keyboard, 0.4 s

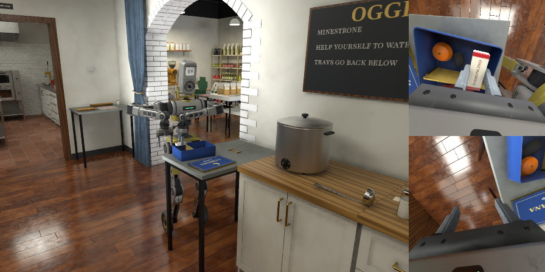R -275 590 1989, 0 100 0, 89 0 46, 79. L -181 638 2201, -7 100 -3, -46 0 89, 31. Base. Camera 743, 0 25 97, 100 0 0

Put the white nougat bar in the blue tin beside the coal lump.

L> a1 f48 w1 x4
